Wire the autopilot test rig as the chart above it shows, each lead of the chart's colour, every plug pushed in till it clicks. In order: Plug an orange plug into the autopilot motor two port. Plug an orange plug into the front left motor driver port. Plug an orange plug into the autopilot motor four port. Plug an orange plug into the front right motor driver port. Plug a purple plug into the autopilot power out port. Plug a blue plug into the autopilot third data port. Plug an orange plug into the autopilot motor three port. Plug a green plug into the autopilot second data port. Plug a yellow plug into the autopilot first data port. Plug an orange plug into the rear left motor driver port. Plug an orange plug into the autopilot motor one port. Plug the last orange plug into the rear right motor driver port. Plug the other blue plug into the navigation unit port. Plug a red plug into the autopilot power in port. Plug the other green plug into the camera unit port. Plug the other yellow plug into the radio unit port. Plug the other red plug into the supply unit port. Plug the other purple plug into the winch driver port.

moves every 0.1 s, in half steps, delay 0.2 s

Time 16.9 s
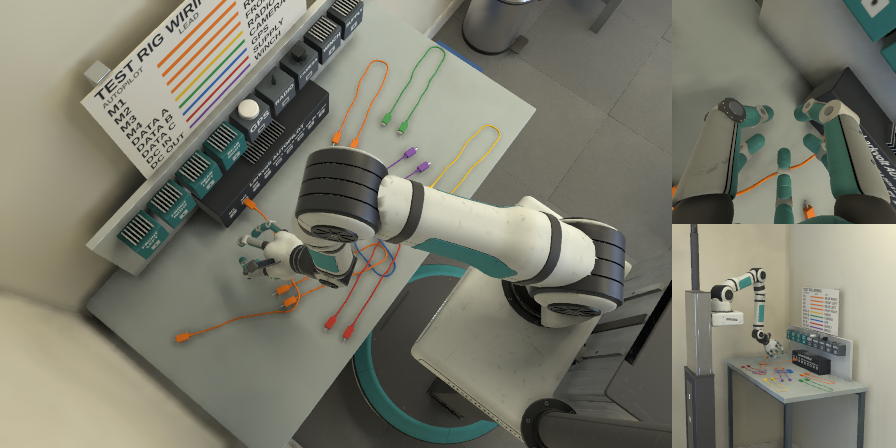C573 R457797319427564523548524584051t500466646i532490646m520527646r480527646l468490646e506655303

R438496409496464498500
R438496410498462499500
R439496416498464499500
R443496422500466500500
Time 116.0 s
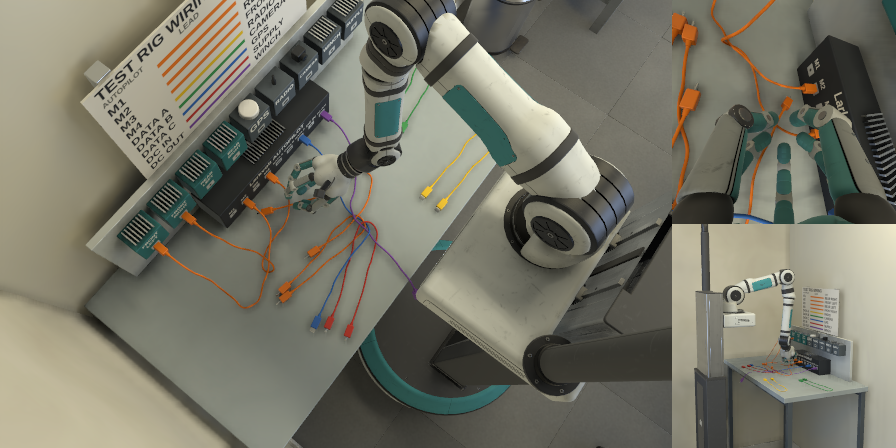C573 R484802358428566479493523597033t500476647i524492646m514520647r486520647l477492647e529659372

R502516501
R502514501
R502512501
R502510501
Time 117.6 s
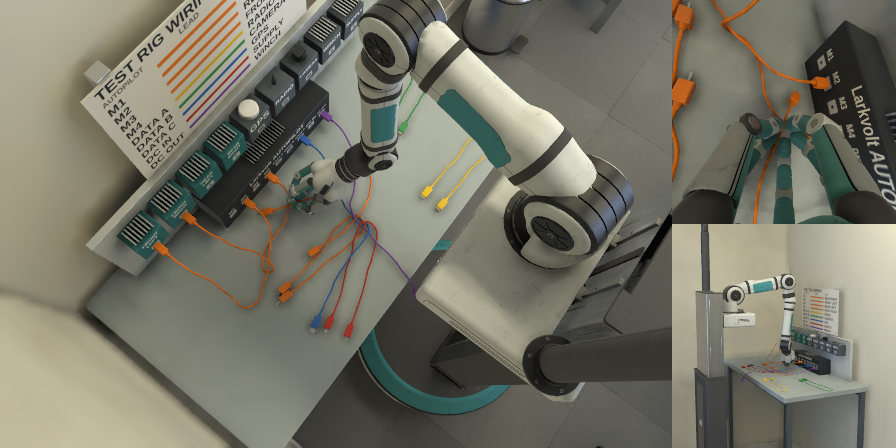C573 R484808358428566478491523597011t500487646i513496646m508511646r493512646l487495646e528665373

R504502500r498501502
Rt500499501r498500501
R504500500r499499500
R504500502r499498500
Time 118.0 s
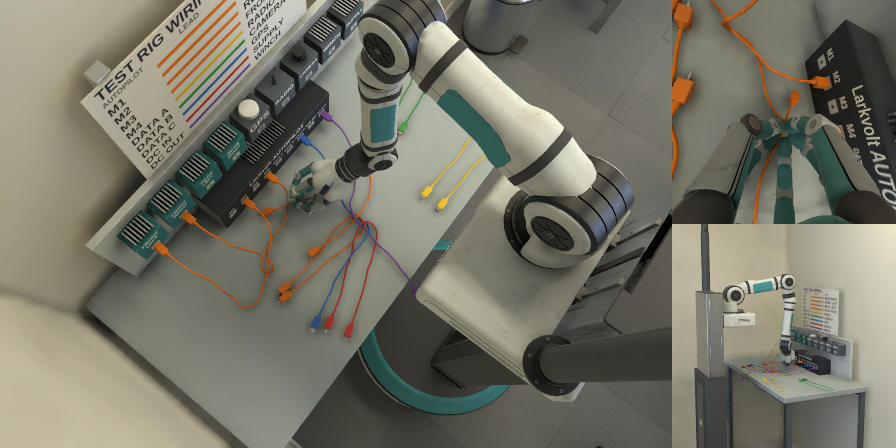C573 R484808358428566478491523597012t500487647i513496647m508511646r492512647l486495647e528665373

R504500502
hold
Rr499498499l501501499
hold
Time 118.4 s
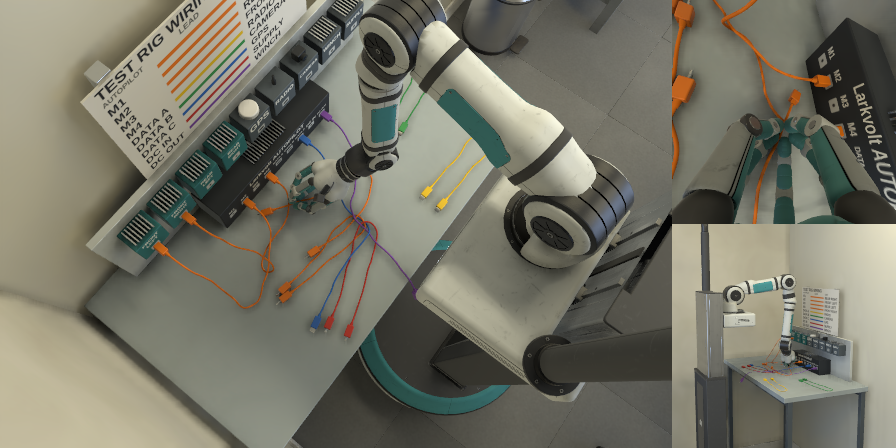C573 R484809358428566478491523597012t500486647i513496647m508511647r492512648l486495648e528666373

Rr499498499l502501499
hold
Rr499497499l502501499
Rt500498500i502499500m501501500r498499499l500501499
Rt500495500i505498500m503504500r496502499l496499499
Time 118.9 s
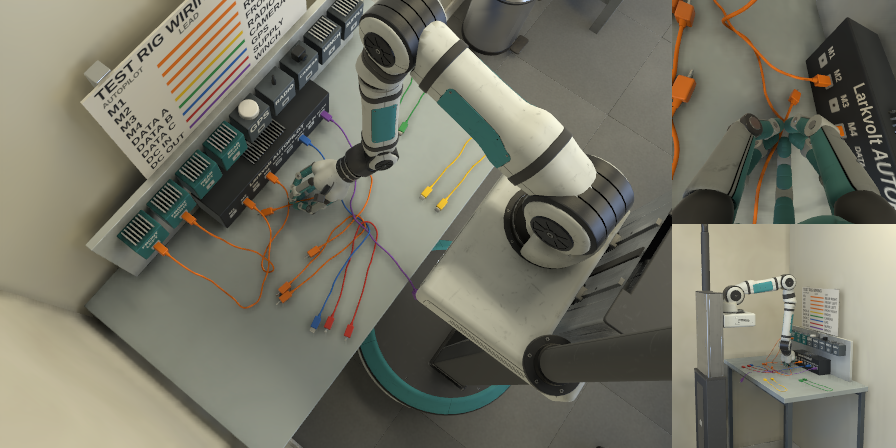C573 R484809358428566478491523597012t500486647i513496647m508511647r492512647l486496647e528666373

R504498502t500491500i508497500m505507500r493506499l492498499
R505500503t500493500r492507499l491497499
R505500503
R505500503r499503501l497499501
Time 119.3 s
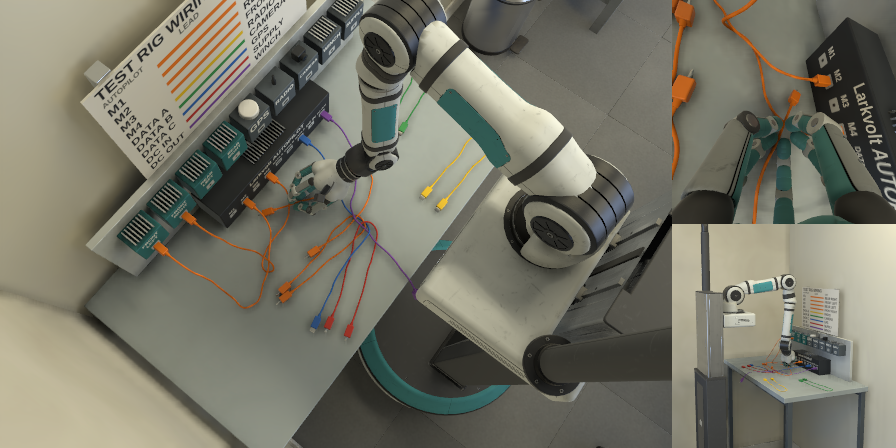C573 R484809359428566478491523597022t500480647i518494646m511515646r488514646l482494646e529666374

R504500502r502501501l500500501
R502502501
R502502501r502499500
hold
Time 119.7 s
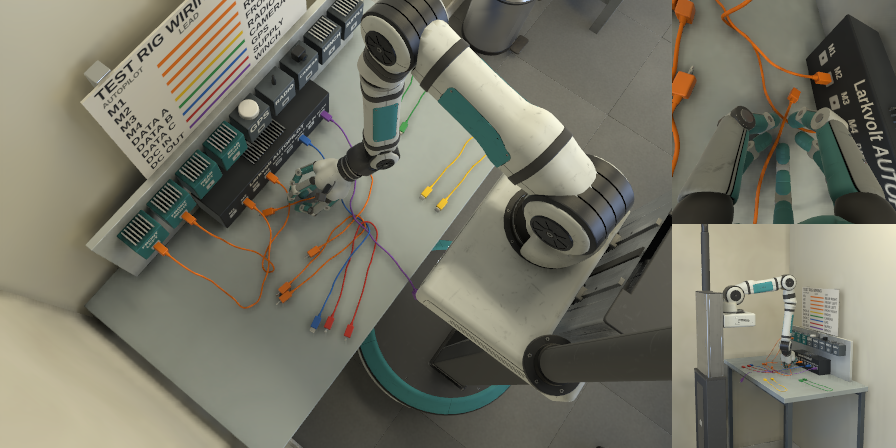C573 R485809359428566478491523597030t500478647i521493647m513518647r486519646l478493647e529666374

hold
Rt500502500i498501500m499499500r501499500l501500500
Rt500505500i495502500m497496500r503496500l505501500
R503500499
Rt500505500i495502500m497496500r503496500
Rt500505500i495501500m497496500r503496500l505502500
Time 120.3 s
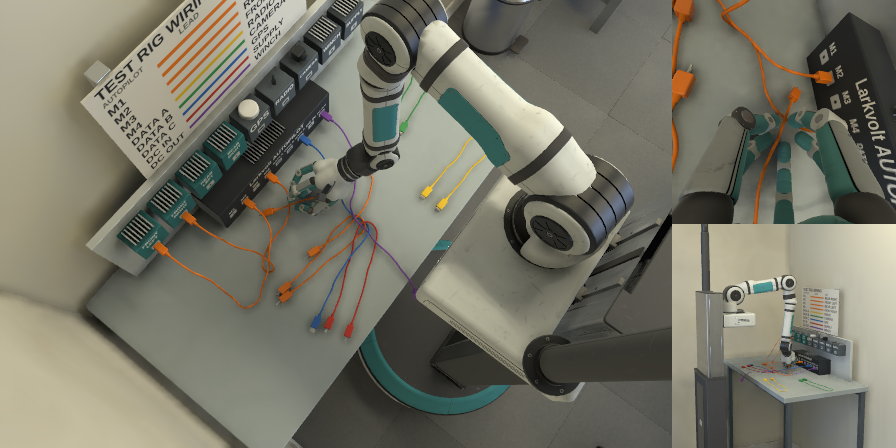C573 R485809359428566478491523597024t500481647i519494647m512517647r488517647l480493647e529667374

R502498501t500501499i498500499m499499499r501499499l501501499
Rt500506497i490503495m494492495r506492495l510503495
Rt500501500i499501500m499499500r501499500l501500500
Rt500501500i497501499m498498499r501498499l503501499
